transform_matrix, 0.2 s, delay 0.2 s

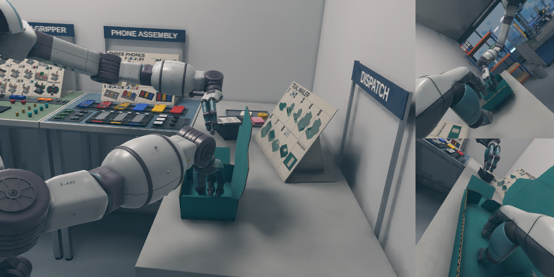R 743 6 876, 7 3 -100, 44 90 6, 36, tips 21 30 154, 30 86 154, 6 86 154. L 754 357 977, 13 -55 -82, 12 83 -54, 45, tips 21 -25 153, 30 -90 154, 6 -91 154. Base. Camera 706 -994 1447, 2 93 -36, 100 -1 4
right matrix: -0.896 0.439 0.069 0.743 0.442 0.896 0.032 0.006 -0.048 0.059 -0.997 0.876; gripper: 0.036; thumb: 0.021 0.030 0.154; index: 0.030 0.086 0.154; middle: 0.006 0.086 0.154
left matrix: -0.984 0.120 0.131 0.754 0.027 0.832 -0.554 0.357 -0.176 -0.542 -0.822 0.977; gripper: 0.045; thumb: 0.021 -0.025 0.153; index: 0.030 -0.090 0.154; middle: 0.006 -0.091 0.154
base: 0.000 0.000 0.000

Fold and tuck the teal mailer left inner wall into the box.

right matrix: -0.895 0.439 0.072 0.743 0.443 0.895 0.048 0.007 -0.043 0.075 -0.996 0.864; gripper: 0.033; thumb: 0.025 0.033 0.153; middle: 0.006 0.087 0.154
left matrix: -0.984 0.119 0.131 0.757 0.027 0.834 -0.551 0.350 -0.175 -0.539 -0.824 0.925; index: 0.030 -0.091 0.155
